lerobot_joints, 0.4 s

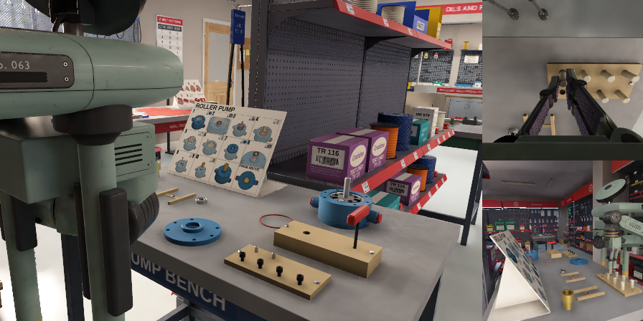R joints -119 94 63 119 -107 -111 -3, 413 343 67, 1 0 -100, 0 100 0, 11. Torso joints 596. Base. Camera -161 -561 399, 78 58 -24, 61 -79 3
{"j1.pos": -119.2, "j2.pos": 93.6, "j3.pos": 63.3, "j4.pos": 118.5, "j5.pos": -106.5, "j6.pos": -111.1, "j7.pos": -3.2, "grip.pos": 10, "t1.pos": 596.0, "forward.pos": 0.0, "left.pos": 0.0, "turn_left.pos": 0.0}

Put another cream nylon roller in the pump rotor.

{"j1.pos": -118.5, "j2.pos": 107.7, "j3.pos": 61.9, "j4.pos": 116.0, "j5.pos": -119.0, "j6.pos": -105.4, "j7.pos": -5.9, "grip.pos": 0, "t1.pos": 592.9, "forward.pos": 0.0, "left.pos": 0.0, "turn_left.pos": 0.0}
